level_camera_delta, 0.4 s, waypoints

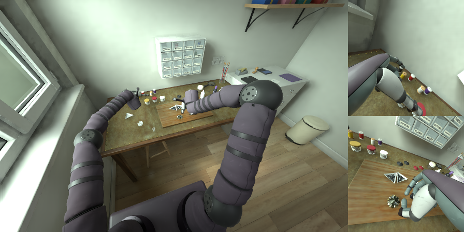R 63 615 660, -17 99 2, 12 0 99, 1, tips 17 29 121, 17 55 123, 6 35 79, -9 32 70, -22 32 62. L -280 574 836, 37 43 83, 91 0 -41, 82, tips 15 25 137, 15 -109 141, 7 -35 80, -9 -32 70, -22 -32 62. Camera 714, 0 71 70, 100 0 0

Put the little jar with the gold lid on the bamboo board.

R499501499500500500501t500500500i500499500m500500500r500500499l500500499 L500585501t500500500i500501500m500500500r500500500l500500500
